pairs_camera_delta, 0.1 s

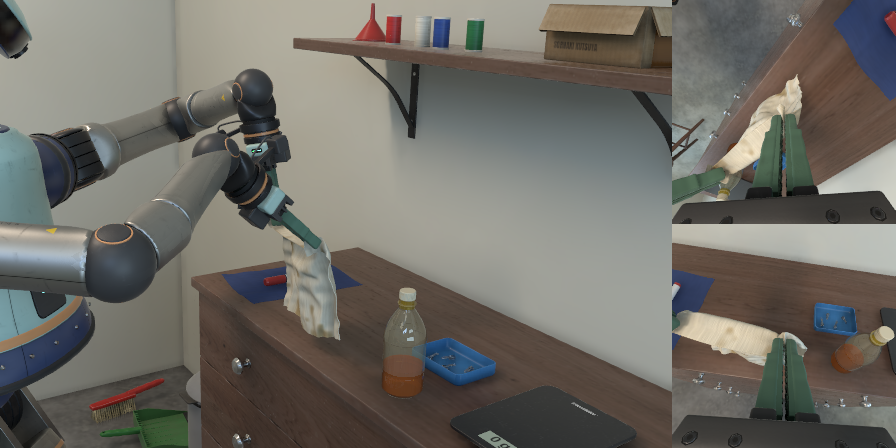R -40 26 1239, 57 53 62, 61 23 -76, 2. L -104 -11 1360, 16 96 22, 20 -25 95, 3. Camera 581, 3 -96 -28

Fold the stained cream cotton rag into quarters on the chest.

R: position x=+0 y=+0 z=+0 rotation rx=-0.1 ry=+0.0 rz=+0.0 grip=+1 | L: position x=+0 y=+0 z=+0 rotation rx=+0.1 ry=+0.0 rz=+0.0 grip=+3
